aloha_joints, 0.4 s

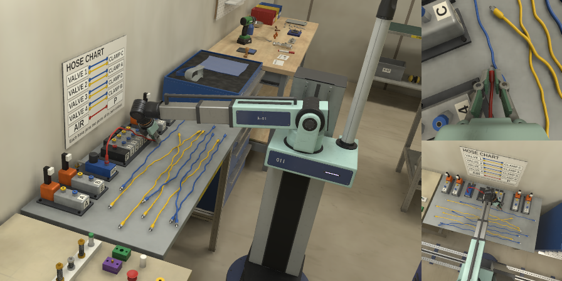R joints 85 80 119 146 -30 -94 -64, -10 -669 25, -52 18 -83, 33 94 0, 11. Torso joints 706. Base. Camera 1712 34 1020, -86 -22 -46, -30 94 12
[1.488, 1.389, 0.119, 0.146, -0.529, -1.640, -1.115, 0.12, 0.706, 0.000, 0.000, 0.000]

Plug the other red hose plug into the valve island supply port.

[1.485, 1.431, 0.118, 0.145, -0.485, -1.681, -1.105, 0.00, 0.706, 0.000, 0.000, 0.000]
